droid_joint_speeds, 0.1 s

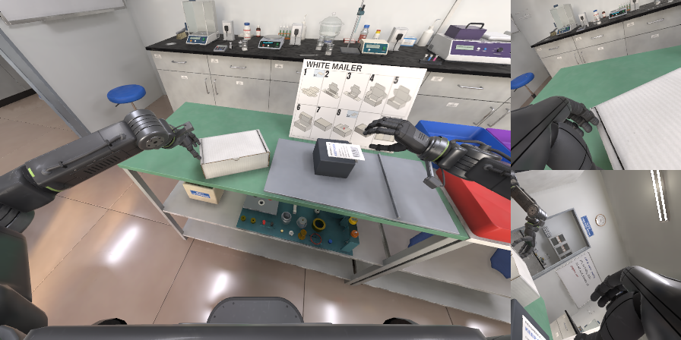R joints 83 86 -95 95 14 47 54, 519 -332 966, 62 57 -54, 16 58 80, 42, tips 13 12 104, 18 67 105, 4 68 105, -10 68 102, -23 69 92. L joints 72 57 -70 112 54 -66 81, 565 196 885, 10 -37 -92, -96 -29 1, 61, tips 14 -3 104, 18 -78 105, 4 -76 105, -11 -77 102, -23 -77 91. Torso joints 600. Base. Head 0 48. Camera 127 -1 1269, 67 0 -74, 0 -100 0

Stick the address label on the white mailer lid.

[-0.19, -0.17, -0.04, -0.66, 0.04, 0.60, -0.14, 0.47, 0.000, 0.000, 0.000, 0.000, 0.000, 0.000, 0.000, 0.000, 0.000, 0.000, 0.000, 0.000, 0.000, 0.000, 0.000, 0.00, 0.00, 0.00, 0.00, 0.00, 0.00, 0.00, 0.25, 0.000, 0.000, 0.000, 0.000, 0.000, 0.000, 0.000, 0.000, 0.000, 0.000, 0.000, 0.000, 0.000, 0.000, 0.000, 0.000, 0.000, 0.000, 0.00, 0.00, 0.00]
